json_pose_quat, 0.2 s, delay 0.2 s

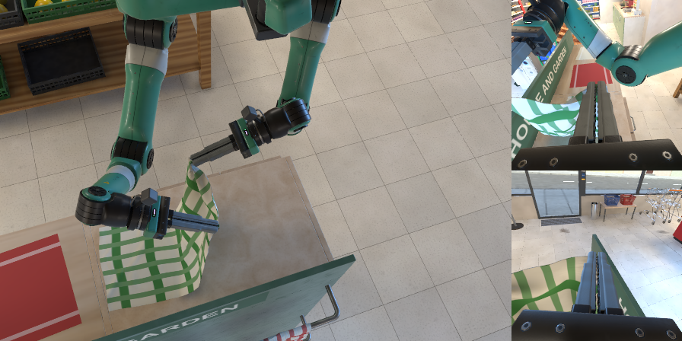R 451 -166 1482, 28 91 -31, 95 -30 0, 2. L 283 -159 1473, 10 -95 -29, -99 -11 0, 2. Base. Camera 810 -250 2488, -41 19 -89, 27 96 8
{"right": {"position": [0.451, -0.166, 1.482], "rotation": [0.347, -0.653, -0.479, -0.472], "gripper": 0.002}, "left": {"position": [0.283, -0.159, 1.473], "rotation": [0.398, 0.597, -0.538, 0.443], "gripper": 0.002}, "base": [0.000, 0.000, 0.000]}

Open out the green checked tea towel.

{"right": {"position": [0.444, -0.085, 1.399], "rotation": [0.327, -0.662, -0.544, -0.398], "gripper": 0.001}, "left": {"position": [0.274, -0.083, 1.392], "rotation": [0.346, 0.634, -0.571, 0.390], "gripper": 0.005}}
